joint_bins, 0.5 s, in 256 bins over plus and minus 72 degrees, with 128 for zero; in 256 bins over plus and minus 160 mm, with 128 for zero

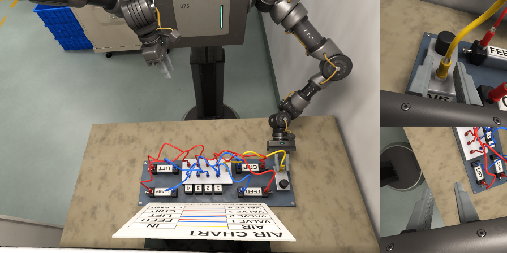R joints 132 27 -94 122 -70 32 -71, 421 -108 494, 11 21 -97, 99 -12 9, 30. L joints 53 47 -113 94 42 -46 -104, 614 334 75, 91 2 -41, 2 -100 0, 30. Torso joints 885. Base. Camera 948 51 1048, -49 -12 -87, -5 99 -11

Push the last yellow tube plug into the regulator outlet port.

128 128 128 128 128 128 128 69 126 132 126 138 139 125 118 70 128 128 128 128
